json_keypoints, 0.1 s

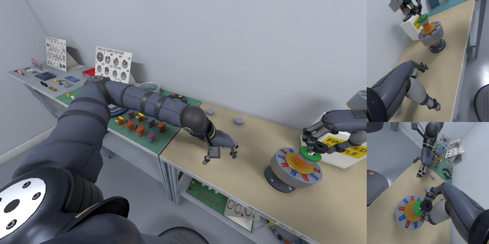R 495 -210 225, 1 0 -100, 4 100 0, 29, tips 15 25 124, 24 68 125, 6 69 125, -10 43 56, -22 42 51. L 406 34 103, -7 -6 -100, -68 73 0, 96, tips 15 10 124, 24 -104 125, 6 -104 125, -10 -40 66, -21 -39 60. Base. Camera 124 38 522, 64 34 -69, 47 -88 0
{"right": {"points": [494.4, -209.8, 345.0, 494.2, -234.3, 225.0, 495.9, -185.7, 224.9], "thumb": [15.2, 24.6, 124.1], "index": [23.9, 67.6, 125.2], "middle": [6.5, 69.0, 125.3], "ring": [-10.1, 43.4, 55.6], "little": [-22.1, 42.3, 50.7]}, "left": {"points": [413.9, 41.9, 222.3, 366.4, 76.7, 102.7, 445.6, -8.1, 102.8], "thumb": [14.8, 10.0, 123.6], "index": [23.9, -104.0, 124.6], "middle": [6.3, -104.2, 125.3], "ring": [-9.8, -40.1, 66.1], "little": [-21.4, -39.3, 60.0]}, "base": [0.0, 0.0, 0.000]}

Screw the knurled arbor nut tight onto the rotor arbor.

{"right": {"points": [493.8, -209.6, 339.7, 493.8, -226.7, 219.7, 495.0, -192.9, 219.7], "thumb": [16.5, 41.4, 120.0], "index": [22.8, 60.1, 123.4], "middle": [6.2, 60.1, 122.4], "ring": [-10.3, 43.7, 55.5], "little": [-21.7, 42.2, 50.6]}, "left": {"points": [413.8, 41.9, 222.3, 366.3, 76.7, 102.8, 445.5, -8.1, 102.9], "thumb": [14.8, 10.7, 123.3], "index": [23.8, -104.0, 124.6], "middle": [6.3, -104.1, 125.1], "ring": [-9.9, -40.0, 65.9], "little": [-21.2, -39.4, 60.0]}}
